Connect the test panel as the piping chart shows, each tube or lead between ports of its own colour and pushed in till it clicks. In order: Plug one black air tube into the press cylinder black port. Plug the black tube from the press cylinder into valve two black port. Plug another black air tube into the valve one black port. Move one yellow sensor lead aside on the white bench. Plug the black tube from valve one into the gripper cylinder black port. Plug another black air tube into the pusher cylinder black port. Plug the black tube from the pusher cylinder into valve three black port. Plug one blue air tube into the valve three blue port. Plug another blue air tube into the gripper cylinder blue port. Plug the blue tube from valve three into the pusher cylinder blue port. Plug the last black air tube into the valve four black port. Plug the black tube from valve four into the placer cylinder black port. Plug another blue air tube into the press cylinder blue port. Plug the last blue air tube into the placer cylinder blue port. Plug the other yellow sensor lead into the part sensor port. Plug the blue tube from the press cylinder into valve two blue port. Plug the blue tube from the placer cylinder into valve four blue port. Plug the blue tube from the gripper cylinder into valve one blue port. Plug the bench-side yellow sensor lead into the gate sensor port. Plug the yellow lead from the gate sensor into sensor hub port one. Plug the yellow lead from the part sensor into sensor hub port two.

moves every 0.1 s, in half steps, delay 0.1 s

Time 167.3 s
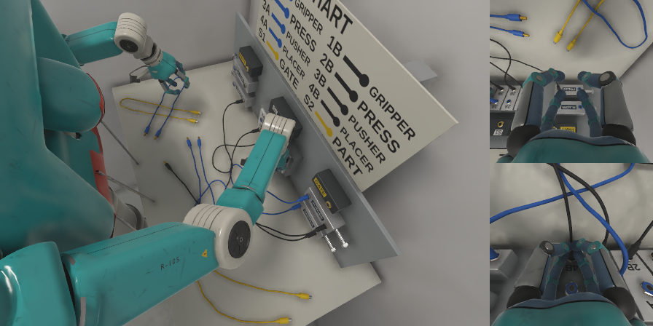C562 R535669337512599507537489592006t500493621i508500622m500513624r487500624e497603270 L460649397540590516413532539031t500522623i522500623m500478623r478500623e370623393

R498498500t500506495i487500491m500481488r519500488 L496482496500498500500
Rt500494499i502500497m500496495r504500495 L497476490498490502500
R496498498t500486502i512500501m500507499r492500499 L499476482492480501500
R492494497t500485502i514500501m500509499r491500499 L499482468486466503500
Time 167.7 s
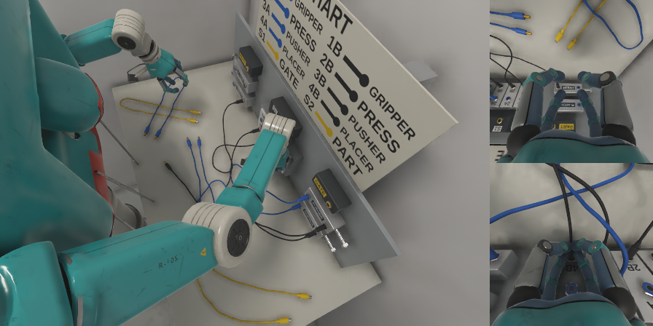C562 R535669337511599506538490592009t500491620i509500621m500513623r486500623e497603270 L460646395539591517411532534031t500522623i522500623m500478623r478500623e372624393

R490488495t500488502i513500503m500510500r490500500 L495492456484454503500
R489476493t500496500i506500501r495500500 L494504445482450505500
R485462491m500502501 L494512443481448507500
R481440484502500498500t500501500 L495516441481448507500
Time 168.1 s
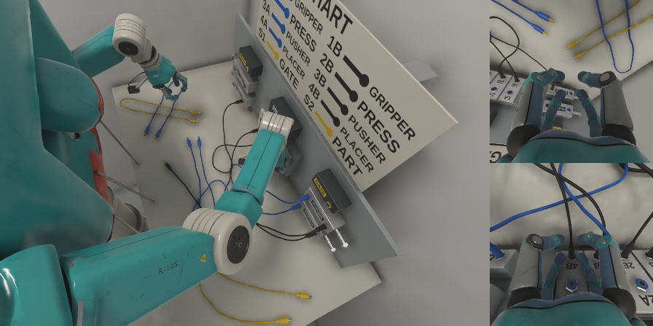C562 R534667337511599506538490592031t500477623i521500623m500522623r478500623e497604268 L459645387532593517405532504031t500522623i522500623m500478623r478500623e378628381

R480422476504500496500 L495520439484448505500
R477414466504498496500m500499500 L495522439484450505500
R477420460504498496500 L492522443485454507500
R484452473502500496500 L495514465492470503500
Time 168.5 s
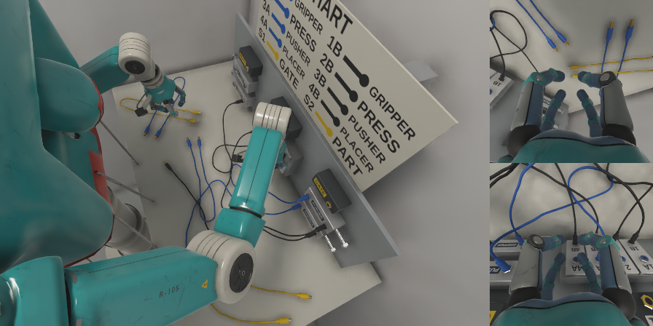C562 R529650331514599509536486592030t500478623i522500623m500522623r478500623e499607259 L458650373520597514412524459031t500522623i522500623m500478623r478500623e382630363

R495482490
hold
hold
hold
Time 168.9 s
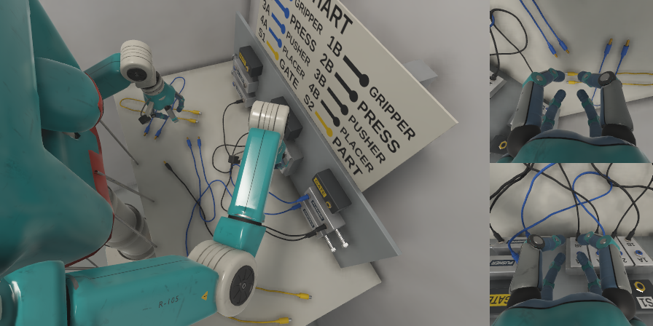C562 R528646328515598510537485592030t500478623i522500623m500522623r478500623e499608254 L457652370518597513416522451031t500522623i522500623m500478623r478500623e382629357

hold
R488472471504500496500 L497506482496486504500
R479446438509500493500 L497514468492472505500
R475446410511498491500 L497512468494476504500
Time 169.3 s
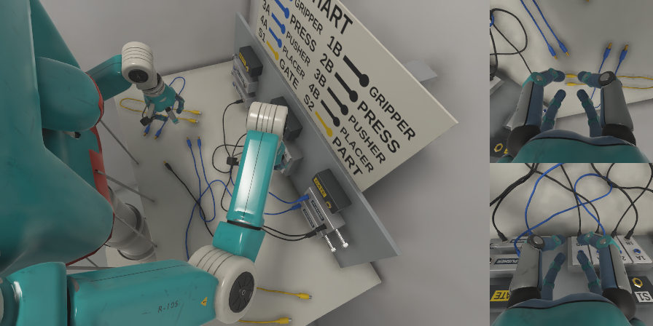C562 R527642324517598512536482592030t500478623i522500623m500522623r478500623e499608252 L457653368515598512419520445031t500522623i522500623m500478623r478500623e382629356

R476460400509498489500 L497504482498486500500
R477476408507500489500 L498500496500494500500
R482488422505500490500
R490496447 L500498500
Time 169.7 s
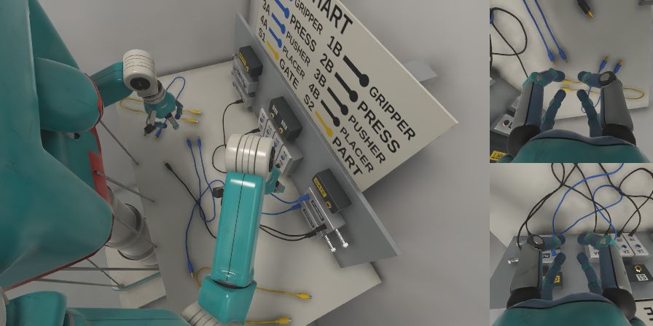C562 R522635305525595519534473590030t500478623i522500623m500522623r478500623e496612231 L457654365513598512425518437031t500522623i522500623m500478623r478500623e383628350

R494498471500500498500
R497498490 L498498500
R498498498500500500500
hold
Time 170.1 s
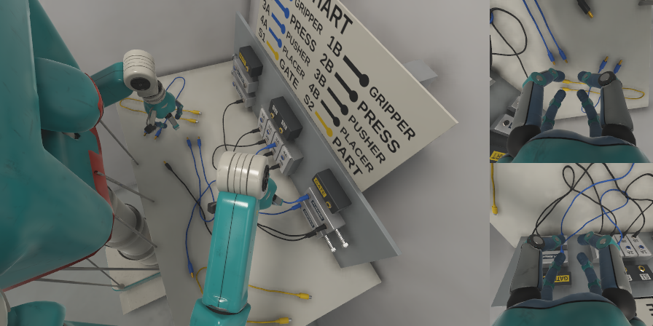C562 R521635299527594519533472590030t500478623i522500623m500522623r478500623e493613223 L457654365513598512425518437031t500522623i522500623m500478623r478500623e383628350

hold
R500498500
Re479518512
Re458536527
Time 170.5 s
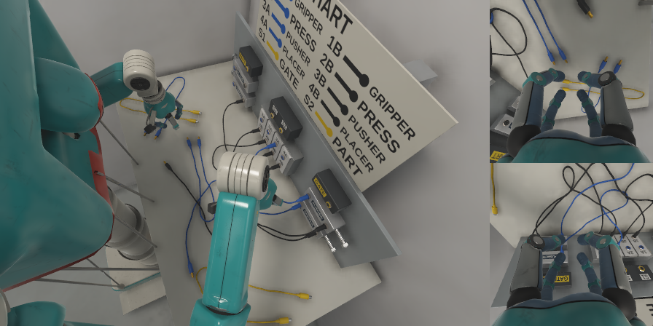C562 R521635299527594519533472590030t500478623i522500623m500522623r478500623e493613223 L457654365513598512425518437031t500522623i522500623m500478623r478500623e383628350

Re447540534
Re447536538
Re447532540
Re459522533
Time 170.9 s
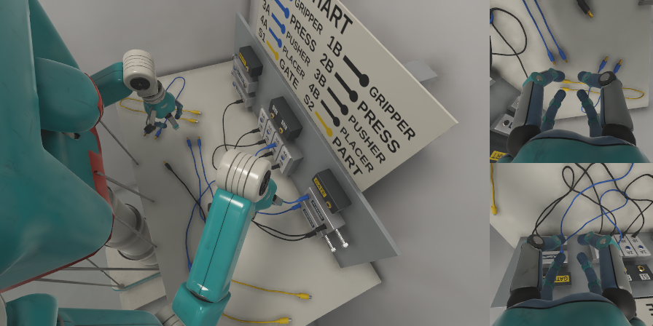C562 R521635299526594519533472590030t500478623i522500623m500522623r478500623e483620230 L457654365513598512425518437031t500522623i522500623m500478623r478500623e383628350

hold
hold
hold
L500498500e500504522
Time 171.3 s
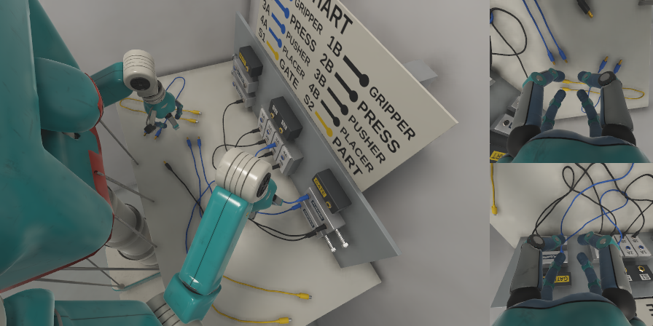C562 R521635299526594519533472590030t500478623i522500623m500522623r478500623e478623234 L457654365513598512425518437031t500522623i522500623m500478623r478500623e383628350

Le501510566
R498496502 Le502510596
Le508506605
Le514498603
